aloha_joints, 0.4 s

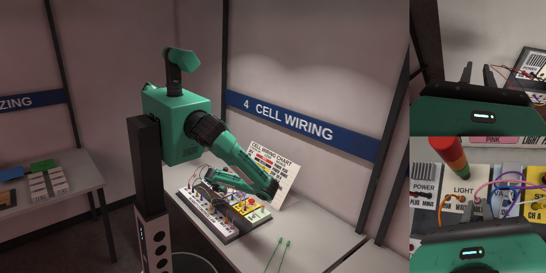R joints 39 21 -108 108 -4 -77 95, 362 9 71, 55 16 -82, 27 -96 -1, 20. L joints 75 75 -110 109 73 -59 39, 444 450 191, 0 0 -100, 0 -100 0, 27. Torso joints 878. Base. Camera -508 -1103 1089, 50 76 -42, 83 -55 -1
[1.302, 1.308, -1.922, 1.897, 1.272, -1.022, 0.688, 0.24, 0.686, 0.372, -1.882, 1.879, -0.073, -1.345, 1.650, 0.18, 0.878, 0.000, 0.000, 0.000]

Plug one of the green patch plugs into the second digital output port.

[1.301, 1.306, -1.923, 1.896, 1.271, -1.022, 0.690, 0.24, 0.760, 0.466, -1.946, 2.152, -0.082, -1.505, 1.567, 0.24, 0.879, 0.000, 0.000, 0.000]
